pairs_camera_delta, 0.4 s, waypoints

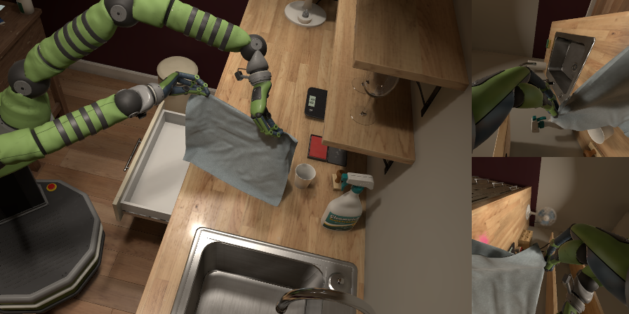R -98 -197 1323, 92 20 34, 4 -90 43, 0, tips 14 41 145, 25 46 145, 5 42 144. L 124 -76 1254, 56 69 46, 38 -71 60, 0, tips 15 -33 146, 23 -45 144, 7 -42 145. Camera 2098, 10 -61 -79

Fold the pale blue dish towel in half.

R: position x=+30 y=-32 z=-41 rotation rx=+0.7 ry=+9.0 rz=-1.7 thumb thumb_x=+3 thumb_y=+24 thumb_z=-4 index index_x=-6 index_y=-15 index_z=-7 middle middle_x=+0 middle_y=-8 middle_z=-5 | L: position x=+21 y=-20 z=-51 rotation rx=-2.5 ry=+5.5 rz=-1.2 thumb thumb_x=+1 thumb_y=-16 thumb_z=-1 index index_x=-3 index_y=+9 index_z=-4 middle middle_x=-1 middle_y=+7 middle_z=-4
